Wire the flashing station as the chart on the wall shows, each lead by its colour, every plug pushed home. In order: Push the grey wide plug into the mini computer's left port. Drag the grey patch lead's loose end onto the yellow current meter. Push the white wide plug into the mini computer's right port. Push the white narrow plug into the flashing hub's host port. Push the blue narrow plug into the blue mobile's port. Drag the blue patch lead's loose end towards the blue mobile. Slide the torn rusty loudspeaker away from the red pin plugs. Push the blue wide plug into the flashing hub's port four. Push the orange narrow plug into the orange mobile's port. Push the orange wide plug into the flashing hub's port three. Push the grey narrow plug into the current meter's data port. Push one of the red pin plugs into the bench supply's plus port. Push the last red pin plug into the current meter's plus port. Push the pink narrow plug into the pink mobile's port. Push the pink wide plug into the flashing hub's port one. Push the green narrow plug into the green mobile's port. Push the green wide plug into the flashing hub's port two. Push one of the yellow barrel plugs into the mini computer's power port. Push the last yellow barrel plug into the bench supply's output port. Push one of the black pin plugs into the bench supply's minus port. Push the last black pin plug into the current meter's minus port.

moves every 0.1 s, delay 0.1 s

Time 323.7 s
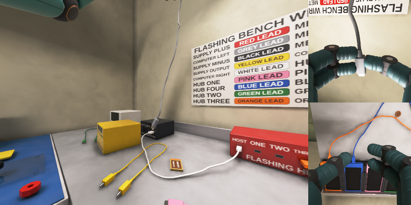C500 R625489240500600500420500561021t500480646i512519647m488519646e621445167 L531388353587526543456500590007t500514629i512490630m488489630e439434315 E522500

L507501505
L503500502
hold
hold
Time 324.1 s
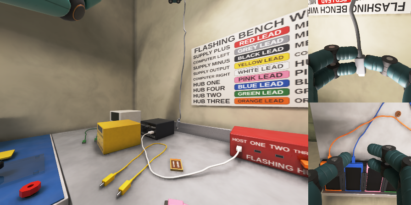C500 R625489240500600500420500561021t500480646i512519647m488519646e621445167 L535389356587526542456500590007t500514629i512490630m488489630e443434315 E522500

hold
hold
hold
hold
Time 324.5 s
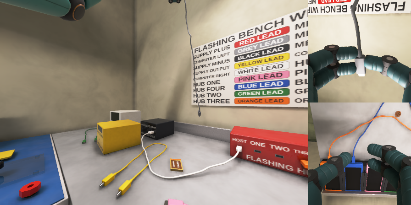C500 R625489240500600500420500561021t500480646i512519647m488519646e621445167 L535389356587526542456500590007t500514629i512490630m488489630e443434315 E522500

hold
hold
hold
hold
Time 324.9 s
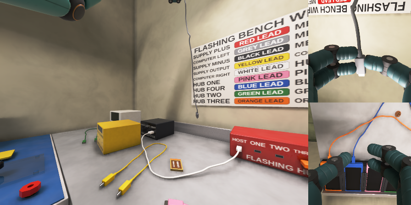C500 R625489240500600500420500561021t500480646i512519647m488519646e621445167 L535389356587526542456500590007t500514629i512490630m488489630e443434315 E522500

hold
hold
hold
hold
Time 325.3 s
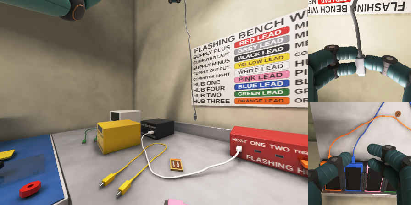C500 R625489240500600500420500561021t500480646i512519647m488519646e621445167 L535389356587526542456500590007t500514629i512490630m488489630e443434315 E522500

hold
hold
hold
hold
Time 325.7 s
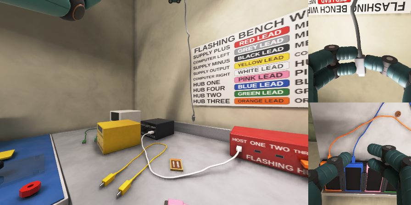C500 R625489240500600500420500561021t500480646i512519647m488519646e621445167 L535389356587526542456500590007t500514629i512490630m488489630e443434315 E522500

hold
hold
hold
hold
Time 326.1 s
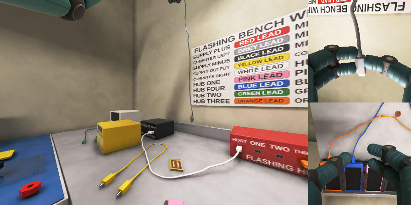C500 R625489240500600500420500561021t500480646i512519647m488519646e621445167 L535389356587526542456500590007t500514629i512490630m488489630e443434315 E522500

hold
hold
hold
hold
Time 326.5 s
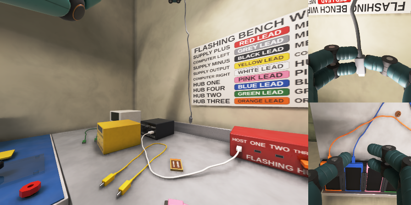C500 R625489240500600500420500561021t500480646i512519647m488519646e621445167 L535389356587526542456500590007t500514629i512490630m488489630e443434315 E522500

hold
hold
hold
hold
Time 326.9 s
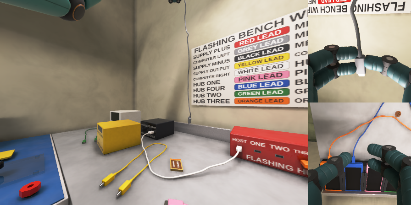C500 R625489240500600500420500561021t500480646i512519647m488519646e621445167 L535389356587526542456500590007t500514629i512490630m488489630e443434315 E522500

hold
hold
hold
hold
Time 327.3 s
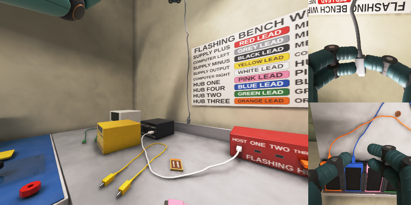C500 R625489240500600500420500561021t500480646i512519647m488519646e621445167 L535389356587526542456500590007t500514629i512490630m488489630e443434315 E522500

hold
hold
hold
hold
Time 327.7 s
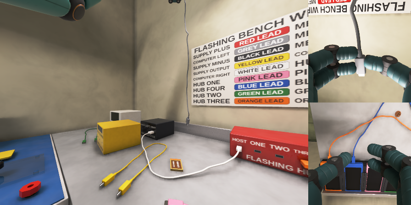C500 R625489240500600500420500561021t500480646i512519647m488519646e621445167 L535389356587526542456500590007t500514629i512490630m488489630e443434315 E522500

hold
hold
hold
hold
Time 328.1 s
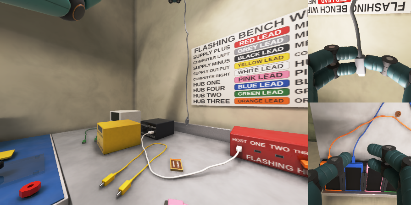C500 R625489240500600500420500561021t500480646i512519647m488519646e621445167 L535389356587526542456500590007t500514629i512490630m488489630e443434315 E522500

hold
hold
hold
hold
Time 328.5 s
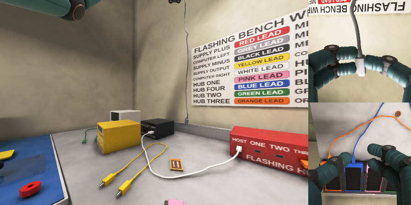C500 R625489240500600500420500561021t500480646i512519647m488519646e621445167 L535389356587526542456500590007t500514629i512490630m488489630e443434315 E522500

hold
hold
hold
hold
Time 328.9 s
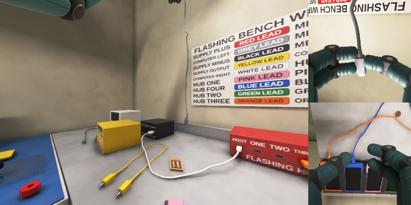C500 R625489240500600500420500561021t500480646i512519647m488519646e621445167 L535389356587526542456500590007t500514629i512490630m488489630e443434315 E522500

hold
hold
hold
hold
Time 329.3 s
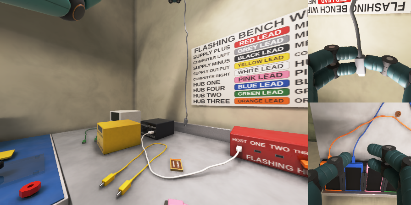C500 R625489240500600500420500561021t500480646i512519647m488519646e621445167 L535389356587526542456500590007t500514629i512490630m488489630e443434315 E522500

hold
hold
hold
hold
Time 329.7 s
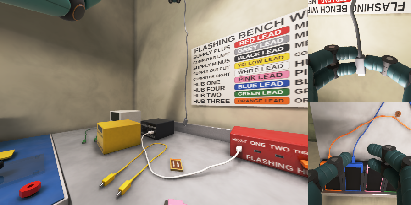C500 R625489240500600500420500561021t500480646i512519647m488519646e621445167 L535389356587526542456500590007t500514629i512490630m488489630e443434315 E522500

hold
hold
hold
hold
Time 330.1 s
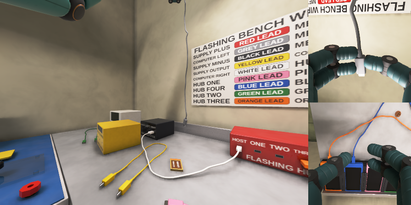C500 R625489240500600500420500561021t500480646i512519647m488519646e621445167 L535389356587526542456500590007t500514629i512490630m488489630e443434315 E522500

hold
hold
hold
hold
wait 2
